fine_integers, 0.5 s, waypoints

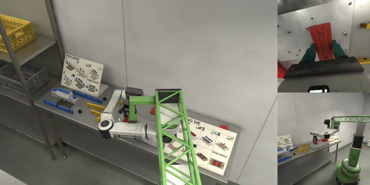R 723 237 87, 0 0 -100, 46 89 0, 56. Base. Camera -596 148 1475, 76 1 -65, 0 -100 -1
72286,23740,8689,7415,30504,-32,5557,0,0,0

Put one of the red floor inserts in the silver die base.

71604,24239,5836,7424,30537,-47,4560,28,7,1
